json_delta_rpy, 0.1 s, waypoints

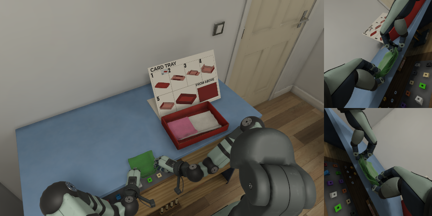R 470 -31 9, 42 22 -88, 77 42 47, 2, tips 14 37 102, 18 51 105, 3 51 105, -11 46 102. L 472 72 9, 42 -21 -88, -79 40 -47, 1, tips 14 -36 102, 18 -49 105, 3 -51 105, -10 -46 102. Base. Camera 15 195 911, 62 -33 -71, -47 -88 0

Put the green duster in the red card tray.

{"right": {"position": {"x": -1.8, "y": 0.9, "z": -2.0}, "rotation": {"roll": -0.3, "pitch": 0.3, "yaw": 0.1}, "grip": 0.00, "thumb": {"thumb_x": 1.0, "thumb_y": 10.3, "thumb_z": -4.6}, "index": {"index_x": -1.0, "index_y": -10.3, "index_z": -3.2}, "middle": {"middle_x": 0.6, "middle_y": -4.6, "middle_z": -1.7}, "ring": {"ring_x": 0.0, "ring_y": -1.4, "ring_z": 0.0}}, "left": {"position": {"x": -1.8, "y": -0.5, "z": -0.8}, "rotation": {"roll": 0.7, "pitch": 0.8, "yaw": -0.4}, "grip": 0.00, "thumb": {"thumb_x": 1.0, "thumb_y": -11.5, "thumb_z": -5.0}, "index": {"index_x": -1.0, "index_y": 10.9, "index_z": -3.8}, "middle": {"middle_x": 0.6, "middle_y": 5.0, "middle_z": -1.7}, "ring": {"ring_x": 0.0, "ring_y": 1.1, "ring_z": 0.0}}, "base": {"forward": 0.0, "left": -0.1, "turn_left": 0.0}}
